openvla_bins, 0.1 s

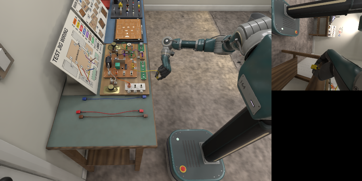R 144 -87 1051, -64 71 29, 54 68 -49, 3, tips 15 34 124, 16 59 125, 7 45 63, -10 43 56, -22 41 51. Base. Camera 1550, 1 -57 -82

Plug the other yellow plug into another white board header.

129 124 120 128 130 134 0 128 128 128 128 128 128 128 128 128 128 128 128 128 128 128 128 128 128
